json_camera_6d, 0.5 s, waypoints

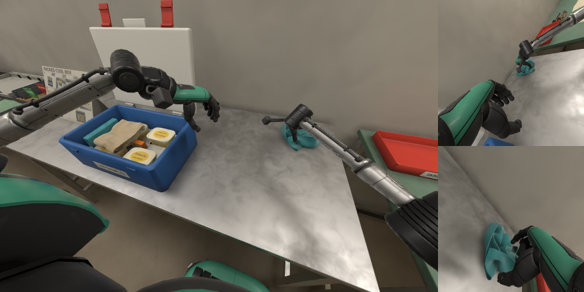R 339 -62 643, 40 57 72, 32 -82 47, 47, tips 15 4 124, 15 88 125, 6 43 75, -10 40 66, -22 39 59. L -39 -70 435, 20 61 77, -80 56 -24, 44, tips 15 -17 124, 21 -76 125, 4 -76 125, -12 -77 122, -28 -79 109. Base. Head 20 40. Camera 1334, -3 -71 -70
{"right": {"position": [0.339, -0.062, 0.643], "rotation": [-0.859, -0.042, 0.510, 0.321, -0.820, 0.474], "gripper": 0.047, "thumb": [0.015, 0.004, 0.124], "index": [0.015, 0.088, 0.125], "middle": [0.006, 0.043, 0.075], "ring": [-0.010, 0.040, 0.066], "little": [-0.022, 0.039, 0.059]}, "left": {"position": [-0.039, -0.070, 0.435], "rotation": [0.574, 0.566, -0.592, -0.795, 0.558, -0.237], "gripper": 0.044, "thumb": [0.015, -0.017, 0.124], "index": [0.021, -0.076, 0.125], "middle": [0.004, -0.076, 0.125], "ring": [-0.012, -0.077, 0.122], "little": [-0.028, -0.079, 0.109]}, "base": [0.000, 0.000, 0.000], "head": [0.351, 0.697]}

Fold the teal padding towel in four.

{"right": {"position": [0.337, -0.059, 0.659], "rotation": [-0.862, -0.038, 0.506, 0.324, -0.808, 0.491], "gripper": 0.021, "thumb": [0.015, 0.023, 0.125], "index": [0.015, 0.072, 0.125], "middle": [0.006, 0.043, 0.074], "ring": [-0.010, 0.040, 0.066], "little": [-0.021, 0.039, 0.060]}, "left": {"position": [-0.039, -0.070, 0.435], "rotation": [0.574, 0.566, -0.592, -0.795, 0.558, -0.237], "gripper": 0.044, "thumb": [0.015, -0.017, 0.124], "index": [0.021, -0.076, 0.125], "middle": [0.004, -0.076, 0.125], "ring": [-0.012, -0.077, 0.122], "little": [-0.028, -0.079, 0.109]}, "base": [0.000, 0.000, 0.000], "head": [0.351, 0.697]}
